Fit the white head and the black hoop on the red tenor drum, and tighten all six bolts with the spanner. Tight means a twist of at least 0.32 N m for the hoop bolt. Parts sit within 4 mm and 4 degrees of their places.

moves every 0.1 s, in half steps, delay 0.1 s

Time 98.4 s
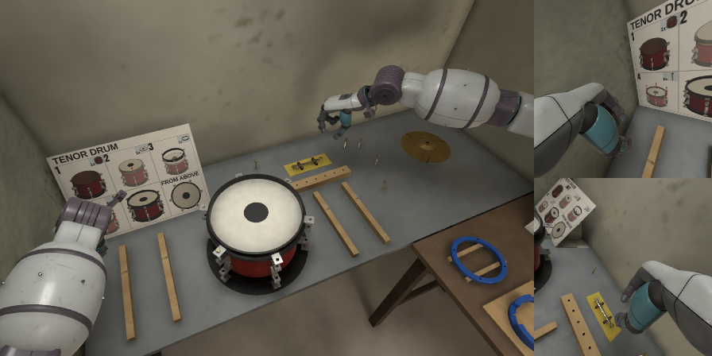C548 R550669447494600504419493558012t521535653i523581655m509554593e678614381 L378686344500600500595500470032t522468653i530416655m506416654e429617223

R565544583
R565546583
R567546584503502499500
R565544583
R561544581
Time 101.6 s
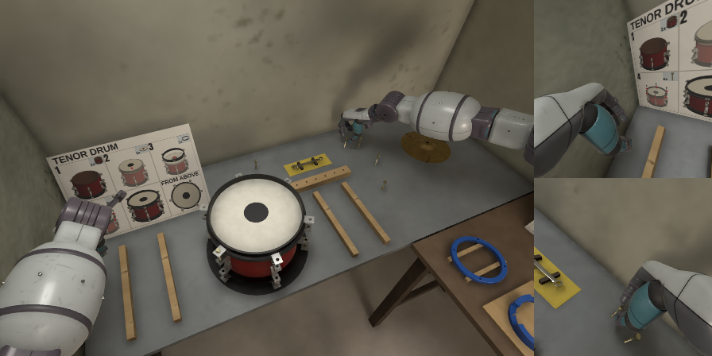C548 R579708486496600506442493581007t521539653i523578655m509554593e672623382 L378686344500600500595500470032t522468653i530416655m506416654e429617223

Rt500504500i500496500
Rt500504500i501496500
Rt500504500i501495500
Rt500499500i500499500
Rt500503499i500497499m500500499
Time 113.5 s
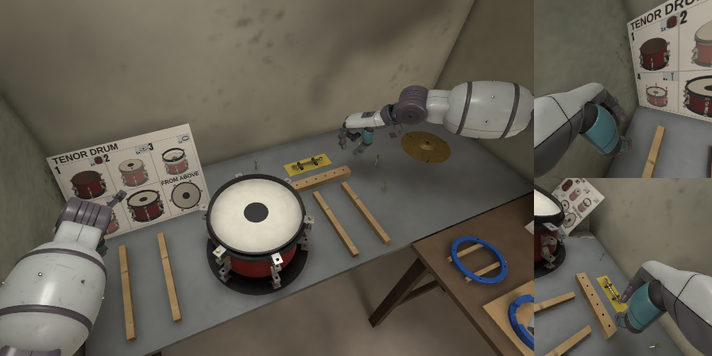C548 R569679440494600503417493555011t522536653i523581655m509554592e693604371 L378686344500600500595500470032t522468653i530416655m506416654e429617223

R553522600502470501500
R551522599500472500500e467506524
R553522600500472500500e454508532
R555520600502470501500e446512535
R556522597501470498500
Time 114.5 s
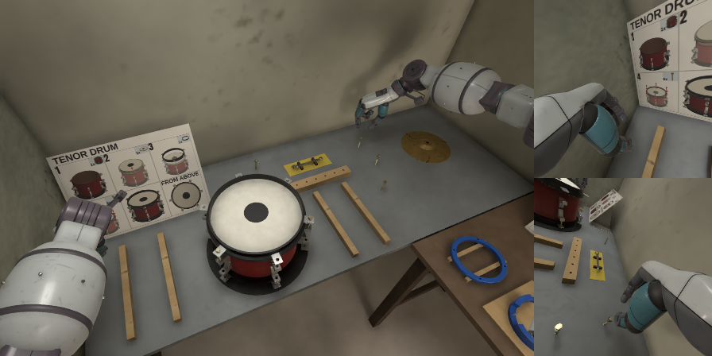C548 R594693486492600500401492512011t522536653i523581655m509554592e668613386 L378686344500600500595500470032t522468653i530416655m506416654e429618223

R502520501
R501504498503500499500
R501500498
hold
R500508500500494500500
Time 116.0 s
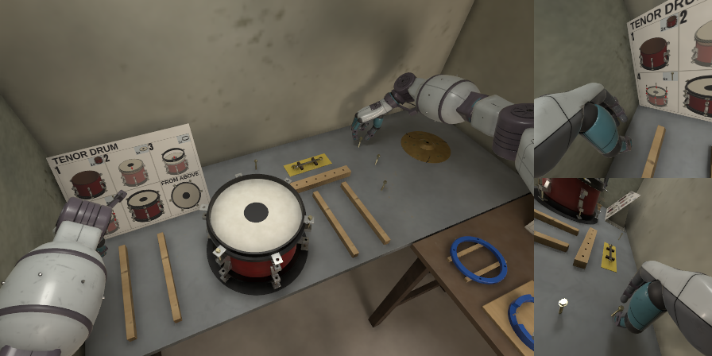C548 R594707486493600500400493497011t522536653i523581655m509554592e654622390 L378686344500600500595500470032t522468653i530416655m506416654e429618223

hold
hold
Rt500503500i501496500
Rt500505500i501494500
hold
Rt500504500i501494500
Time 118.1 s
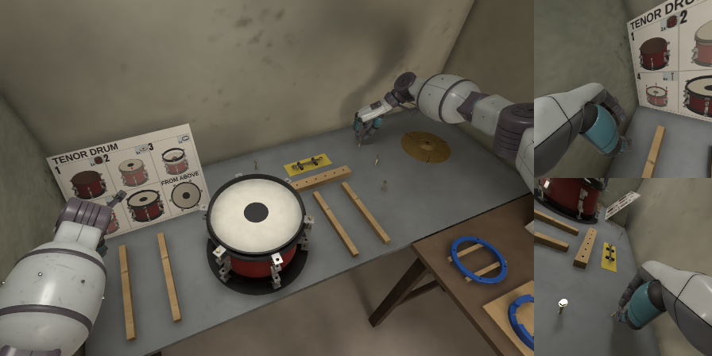C548 R594706486494600500400494497000t521543653i524570655m509554582e654621390 L378686344500600500595500470032t522468653i530416655m506416654e429618223

R502440501m500501501
R498426499
R498410499499498502500e521460497
R501396498499496502500m500500501e522456495
R497390492500496500500e524456496
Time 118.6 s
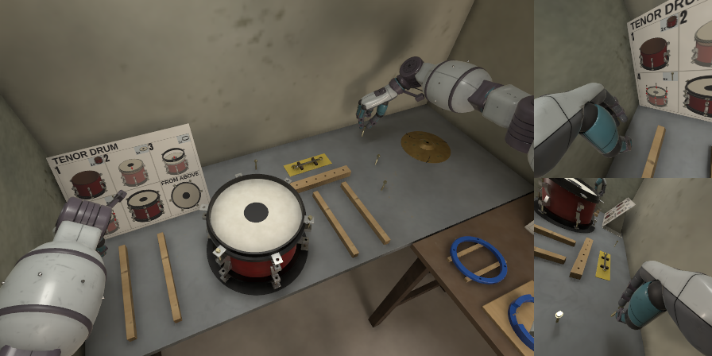C548 R594690486493600500400493497000t522543653i525570655m509555582e660614389 L378686344500600500595500470032t522468653i530416655m506416654e429618223

R488392479498496499500t501504499m500500501e528460491
R475408460498494499500i500497499m500500501
R461432436500492500500
R450458417500490500500
R445478408499490502500
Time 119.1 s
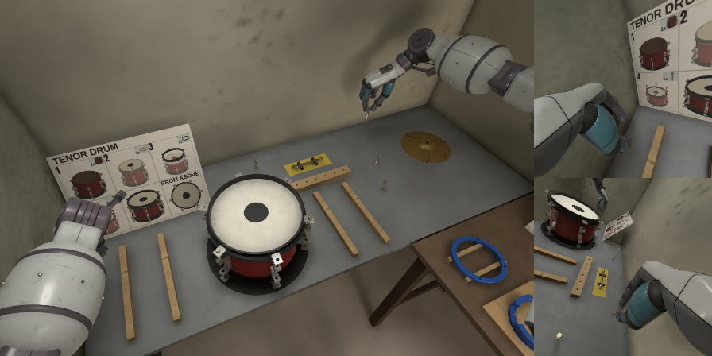C548 R589665478494600500401494492000t522543653i525570655m509555583e669605386 L378686344500600500595500470032t522468653i530416655m506416654e429618223

R443490405497490501500
R443494405497490501500e529492485
R441496404497488501500e525494485
R443496405499490502500e521494488
R444498403497490501500
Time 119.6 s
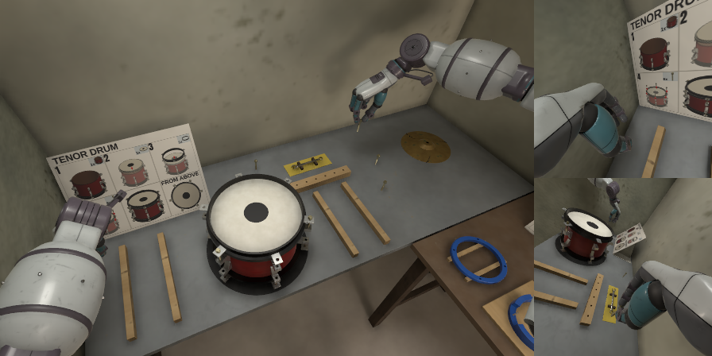C548 R575661454494600500402494483000t522543653i524570655m509555583e679603381 L378686344500600500595500470032t522468653i530416655m506416654e429617223

R444494403497490501500
R442496402497490501500
R441494404499490502500
R441492404499490502500
R441492404497490501500
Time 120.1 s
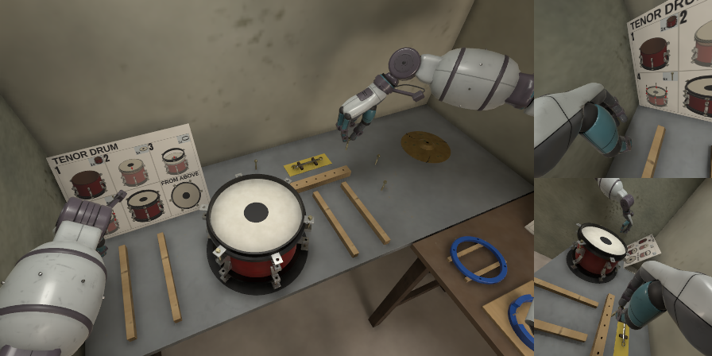C548 R560659428494600499403494475000t522543653i524570655m509555583e682603379 L378686344500600500595500470032t522468653i530416655m506416654e429617223

R443494405497490501500e484494510
R443494405499490502500
R443494405499490502500
R441494404497490501500
R441494404497490501500
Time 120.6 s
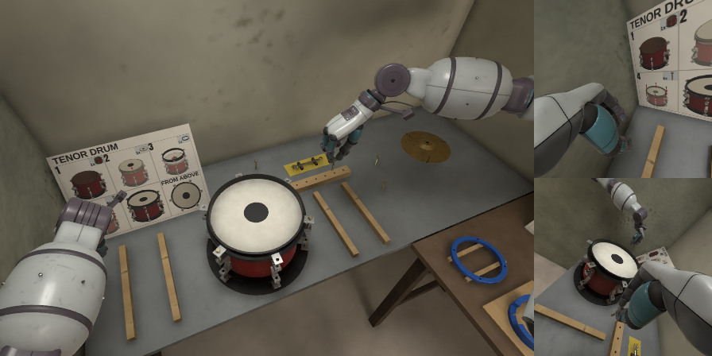C548 R545658403494600499406494466000t522543653i524570655m509555583e678602381 L378686344500600500595500470032t522468653i530416655m506416654e429618223

R441494404499490502500e460496519
R441494404499490502500e455494521
R443494405499490502500e452494522
R444496403498490499500e444496525
R442490407500490500500
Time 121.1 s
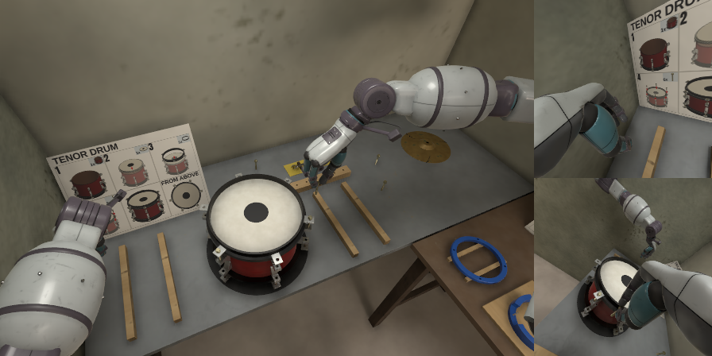C548 R531656380494600497409493459000t522543653i524570655m509555583e668602387 L378686344500600500595500470032t522468653i530416655m506416654e429618223

R442492407499490502500
R443496405499490502500
R444496403499490502500e424494522
R444494403500490500500e417488521
R445494408500490500500e416490518
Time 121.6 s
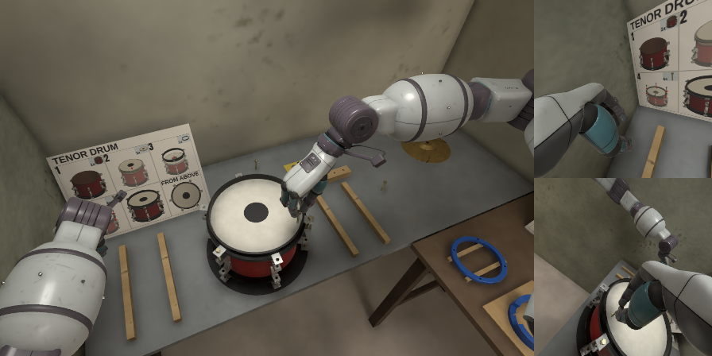C548 R515655352494600497414494450000t522543653i524570655m509555583e649601393 L378686344500600500595500470032t522468653i530416655m506416654e429618223

R449494415499490502500e421494514
R461500433499492502500e434498509
R477506459499492502500e458502505
R491518482497492501500
R496526494
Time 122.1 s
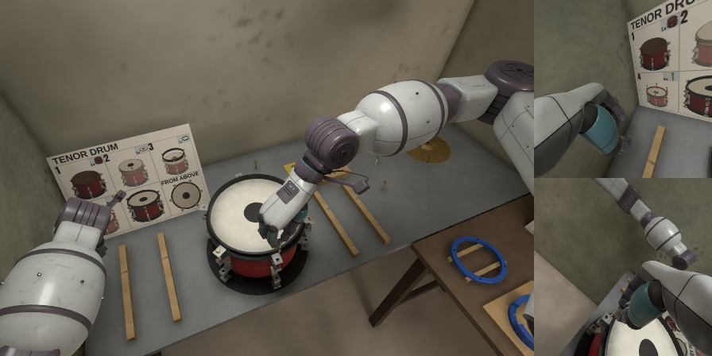C548 R504654333495600497418494443000t522543653i524570655m509555583e631599396 L378686344500600500595500470032t522468653i530416655m506416654e429618223

R500528500
R500520500
R500510500
R500506500
hold
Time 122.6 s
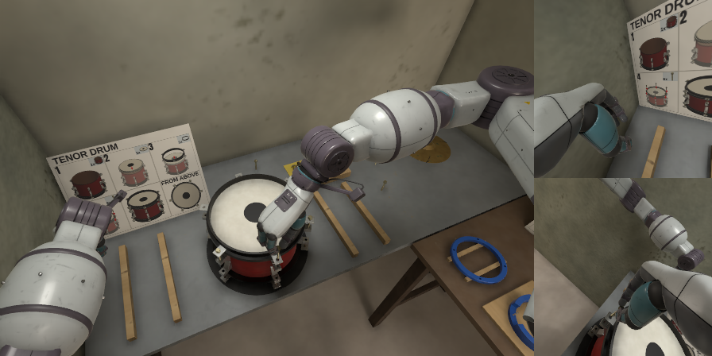C548 R503660332495600495419493442000t522543653i524570655m509555583e630602396 L378686344500600500595500470032t522468653i530416655m506416654e429618223

hold
hold
R501498498504500500500
R503498497506500501500
R503502495508500502500
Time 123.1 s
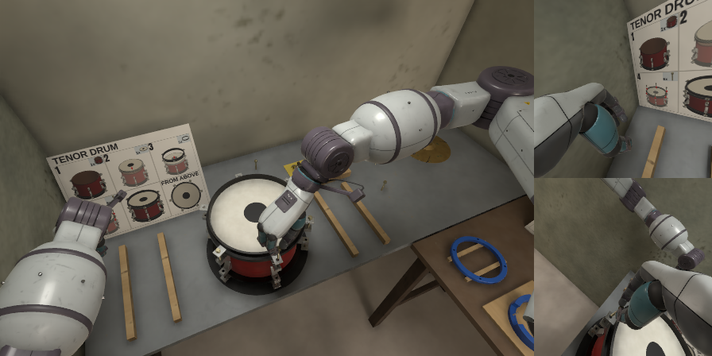C548 R503660332494600496419493442000t522543653i524570655m509555583e630602396 L378686344500600500595500470032t522468653i530416655m506416654e429618223

R502506496
R502506496504500502500
R501508498
R500508500
R497506501
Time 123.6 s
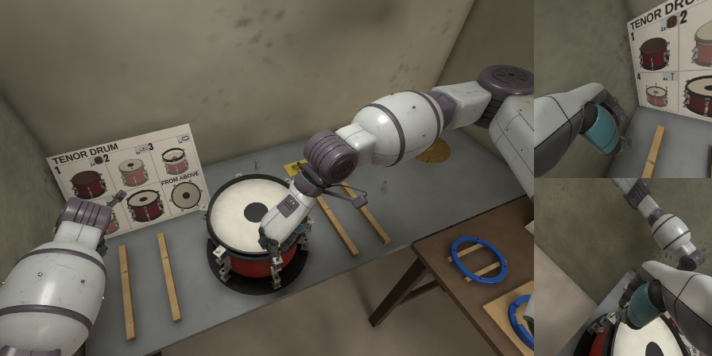C548 R504661332493600501419495441000t522543653i524570655m509555583e630602396 L378686344500600500595500470032t522468653i530416655m506416654e429618223

R497504501
R498506499
R500512500
R500518500
R500524500e500504500
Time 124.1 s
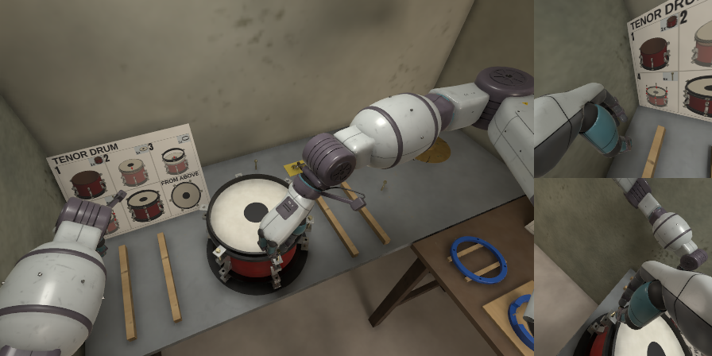C548 R503663332493600501419495441000t522543653i524570655m509555583e629603396 L378686344500600500595500470032t522468653i530416655m506416654e429618223

R500530500
R499530502
R502528501
R501518503
R500510500
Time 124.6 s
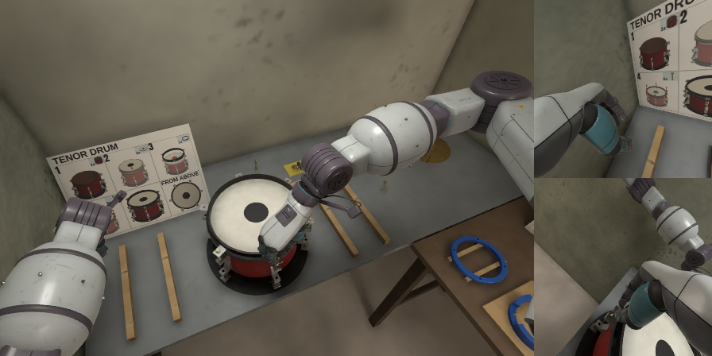C548 R503670332493600501419495441000t522543653i524570655m509555583e629605396 L378686344500600500595500470032t522468653i530416655m506416654e429617223

R500504500
hold
hold
hold
R502502501499500502500
R502504501498500504500
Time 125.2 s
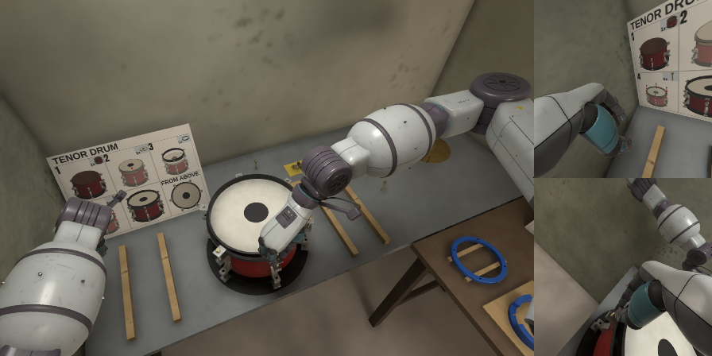C548 R503672332493600501419495441000t522543653i524570655m509555583e629606396 L378686344500600500595500470032t522468653i530416655m506416654e429617223

hold
R500502500
R500502500
R500504500
R499504502498500499500
R499502502496500498500
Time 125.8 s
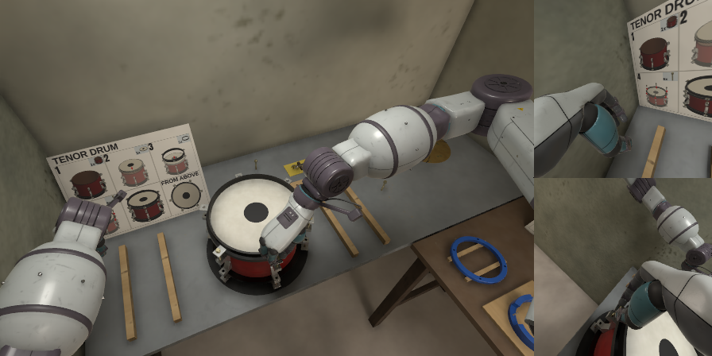C548 R504672332492600500419493441000t522544653i524570655m509555583e630607396 L378686344500600500595500470032t522468653i530416655m506416654e429617223

R498502504496500498500
R498502504496500498500
hold
hold
Rt500502499
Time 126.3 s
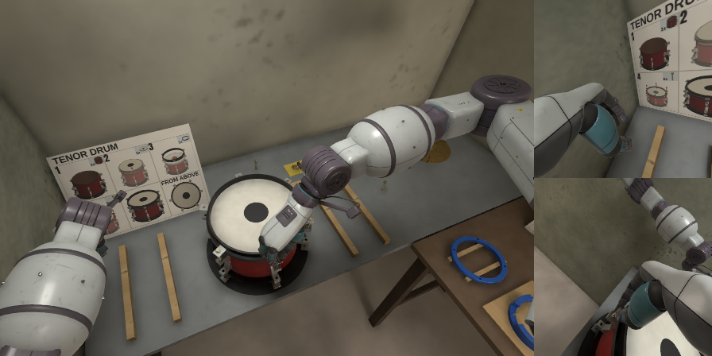C548 R503672332493600497419492441000t522544653i524570655m509555583e630607396 L378686344500600500595500470032t522468653i530416655m506416654e429617223

Rt500501500i500499500
Rt500499500i500501500
hold
Rt500499500i500501500
Rt500499500i500501500
Rt500496500i499503500
Rt500496500i499505500
Ri499505499
Rt500499500i500504500m500500502
Ri500502500m500498504
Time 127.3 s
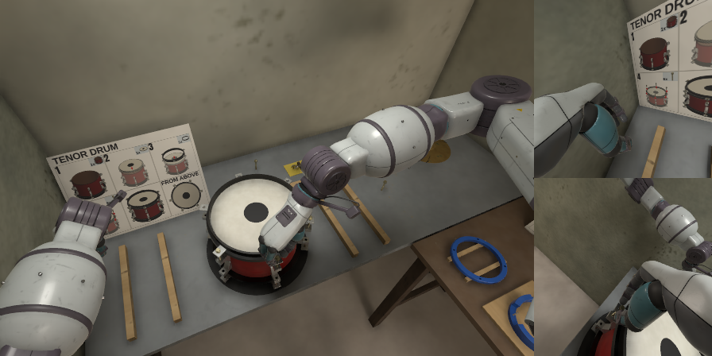C548 R503673332493600497419493442005t522539653i524575655m509555583e630607396 L378686344500600500595500470032t522468653i530416655m506416654e429617223

Rm500498505
Rm500498505
Rm500500503
Rm500500503
R500496500m500501502
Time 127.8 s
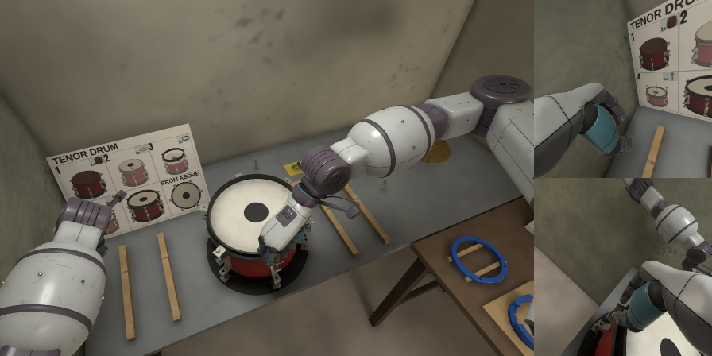C548 R503673332493600497419493442006t522539653i524578655m509553590e630607396 L378686344500600500595500470032t522468653i530416655m506416654e429617223

R500492500m500501502
R502482501m500501502
R504472502t500498500i500502500
R508458510500502500500t500497500i500503500e513476500
R519454524500504500500
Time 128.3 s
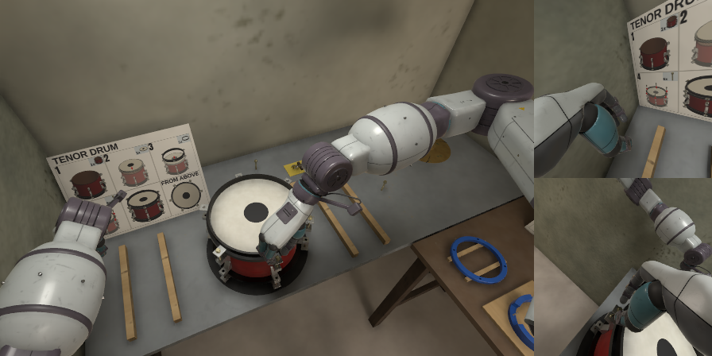C548 R504669333493600497419492442007t522538653i524578655m509554593e631606396 L378686344500600500595500470032t522468653i530416655m506416654e429617223

R541468550500508500500i499502500
R561488573500512500500
R574502587498514499500e606498476
R575502590498514499500e606496472
R573502589501514498500e598498469
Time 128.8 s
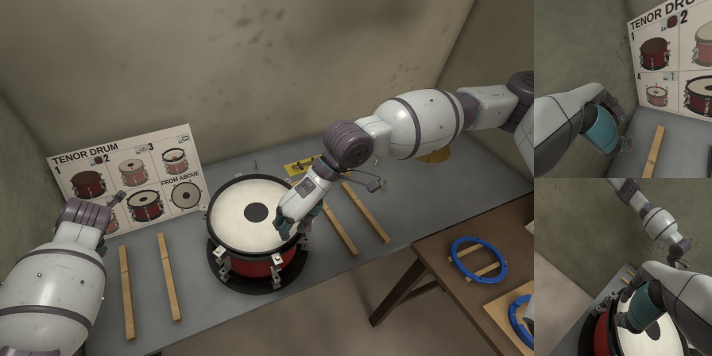C548 R515663347492600498415492448011t521536653i523581655m509554593e649603393 L378686344500600500595500470032t522468653i530416655m506416654e429618223

R573504589501516498500e591498465
R573504589501516498500
R574504592501516498500
R575504590499514497500
R572502591498514499500
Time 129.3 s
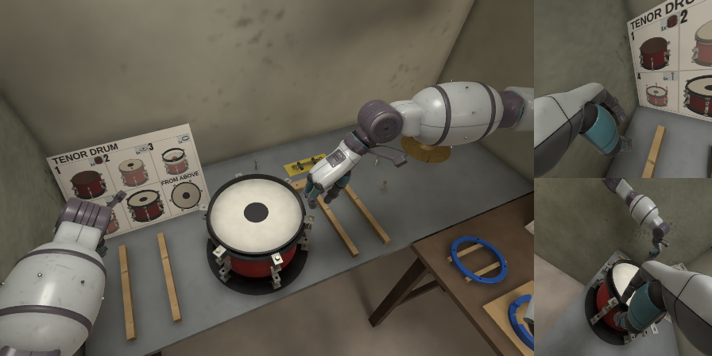C548 R534663371492600499408492461011t521536653i523581655m509554593e674603384 L378686344500600500595500470032t522468653i530416655m506416654e429618223

R571500588500514500500
R571500590501516498500
R571500590501516498500
R573500589501516498500
R573500589501514498500
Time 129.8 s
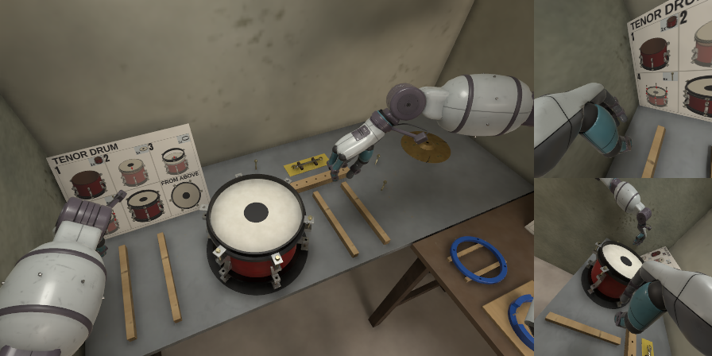C548 R553664394492600499404492473011t521536653i523581655m509554593e689603374 L378686344500600500595500470032t522468653i530416655m506416654e429618223

R573502589501514498500
R574510587501514498500
R572518587500516500500
R570530586500516500500
R569538583501514498500
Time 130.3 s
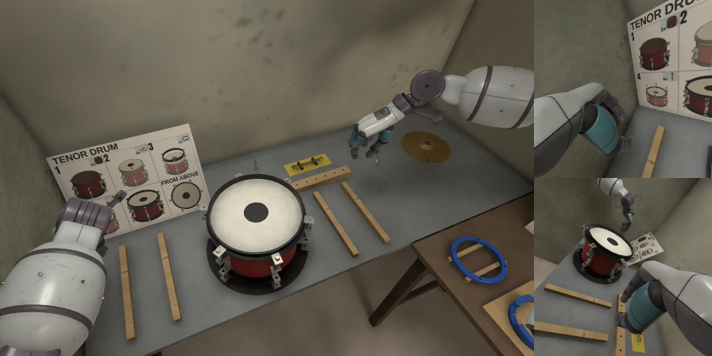C548 R573665418492600500401492487011t521536653i523581655m509554593e698602368 L378686344500600500595500470032t522468653i530416655m506416654e429618223

R569544583501514498500
R568548582501514498500
R566550581501514498500
R564550580501514498500
R563550582500514500500
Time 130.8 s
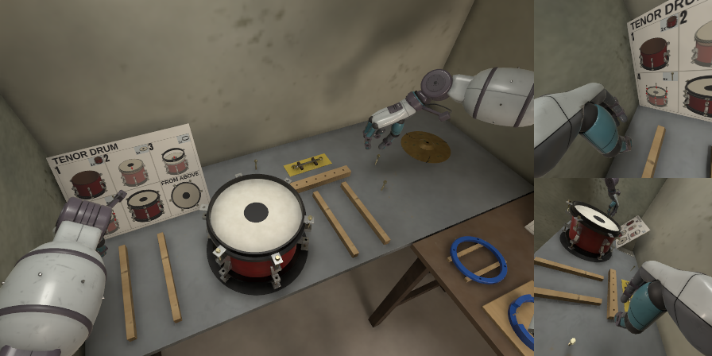C548 R590677440493600500400493499011t521536653i523581655m509554593e699602367 L378686344500600500595500470032t522468653i530416655m506416654e429618223

R562550580502512501500
R554554569503512499500
R543554555501510498500
R527554532501506498500
R511548514e488504512
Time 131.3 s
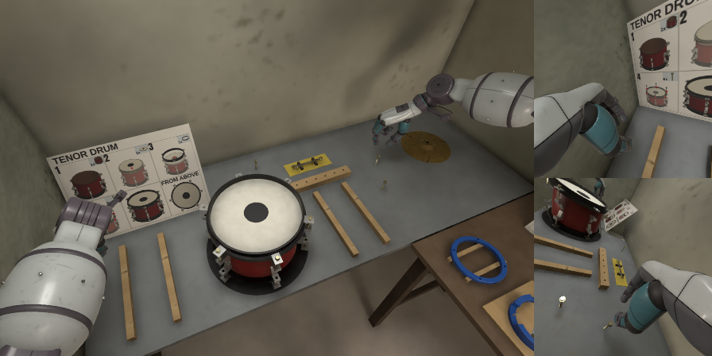C548 R604689457493600500401493509011t522536653i523581655m509554593e694605371 L378686344500600500595500470032t522468653i530416655m506416654e429618223

R504532502e493498506
hold
hold
hold
R498518499i500499500
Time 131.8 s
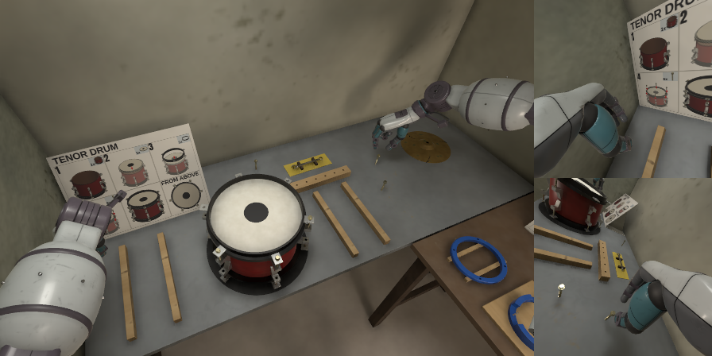C548 R607697460493600501401493511011t522536653i523581655m509554593e692606372 L378686344500600500595500470032t522468653i530416655m506416654e429617223

R497536497
R497540497
R497530501
R497524501
R498522499
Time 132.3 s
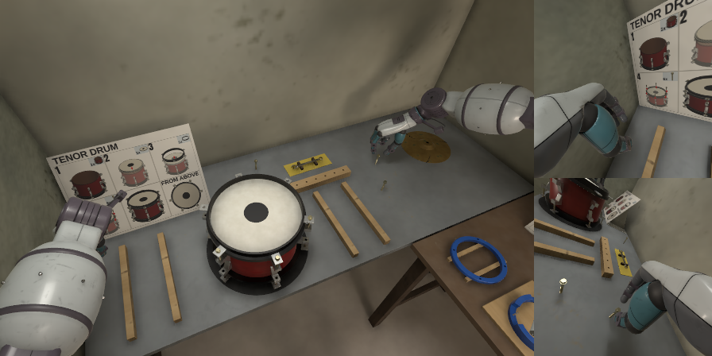C548 R606704460493600501401493511011t521536653i523580655m509554593e690607374 L378686344500600500595500470032t522468653i530416655m506416654e429617223

R500514500
hold
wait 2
Rt500502500i501496500
Rt500504500i501495500
Ri501494500
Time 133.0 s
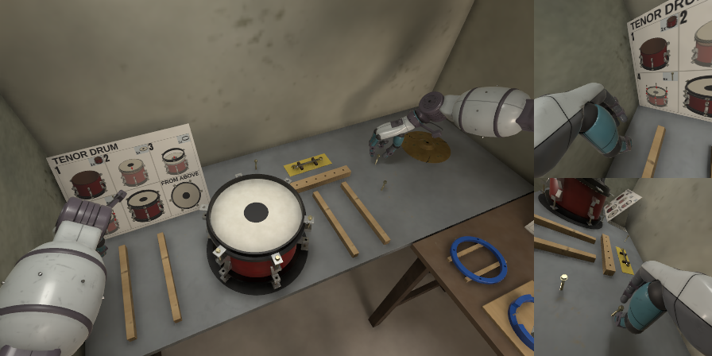C548 R606707460493600501401493511010t522536653i523580655m509554593e689608374 L378686344500600500595500470032t522468653i530416655m506416654e429617223

Rt500503500i501495500
Rt500503500i501495500
Rt499503500i500495500
Rt500503500i500495500
Rt500504500i500495500
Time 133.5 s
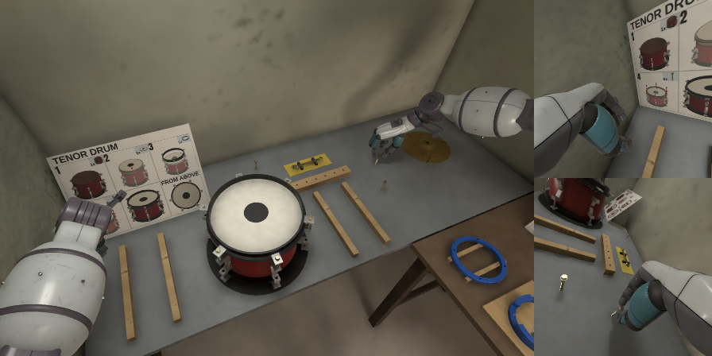C548 R606707460493600501401493511002t522541653i525572655m509554593e689608374 L378686344500600500595500470032t522468653i530416655m506416654e429617223

Rt500501500i500497499
Rt501504499i501495498m500500497
Rt501506498i501493497m500499496
Ri501494498
Rt501508498i501493498m500500496
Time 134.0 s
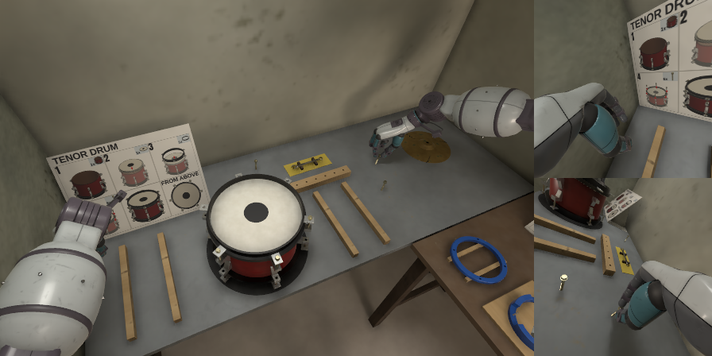C548 R606707460493600501401493511000t521542653i525569655m509554591e689608374 L378686344500600500595500470032t522468653i530416655m506416654e429617223

Rm500500496
Rm500500496
Rm500500496
hold
R500494500t500506499i501493498m500500496
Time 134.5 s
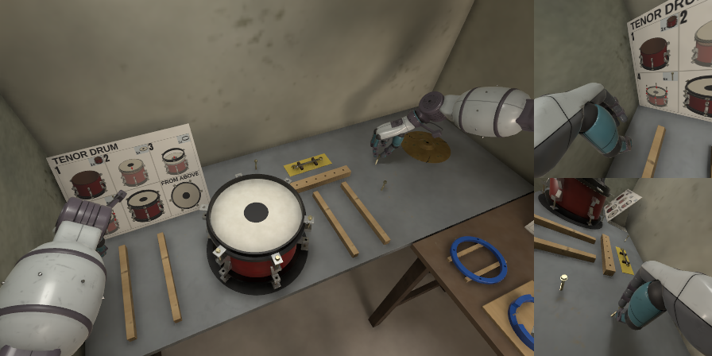C548 R606707460493600501401493511000t521543653i524569655m509553585e689608374 L378686344500600500595500470032t522468653i530416655m506416654e429617223

R500484500t500505499i501494498m500501497
R500470500
R503456499t501505499i501495499m500501500
R491446491
R470442479500502500500m500500502
